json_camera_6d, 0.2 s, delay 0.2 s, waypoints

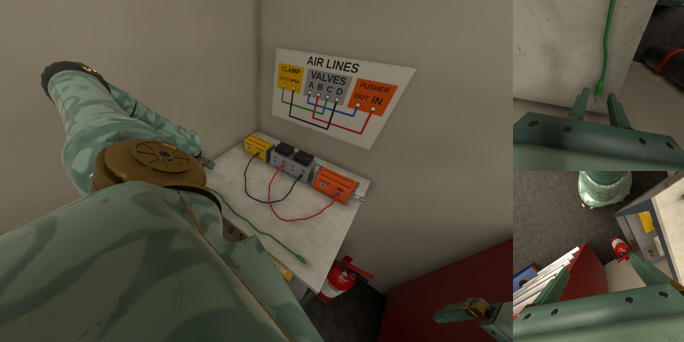R 364 296 270, 0 71 70, -52 -60 61, 110. L -257 30 752, -10 64 76, -64 54 -55, 34. Base. Head 59 45. Camera 586, 0 -71 -70
{"right": {"position": [0.364, 0.296, 0.270], "rotation": [-0.854, 0.366, -0.370, -0.520, -0.601, 0.607], "gripper": 0.110}, "left": {"position": [-0.257, 0.030, 0.752], "rotation": [0.761, 0.542, -0.355, -0.640, 0.541, -0.546], "gripper": 0.034}, "base": [0.000, 0.000, 0.000], "head": [1.024, 0.781]}

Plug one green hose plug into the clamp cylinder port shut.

{"right": {"position": [0.365, 0.296, 0.270], "rotation": [-0.854, 0.366, -0.370, -0.520, -0.601, 0.607], "gripper": 0.110}, "left": {"position": [-0.255, 0.046, 0.764], "rotation": [0.769, 0.536, -0.348, -0.631, 0.547, -0.551], "gripper": 0.034}, "base": [0.000, 0.000, 0.000], "head": [1.023, 0.780]}
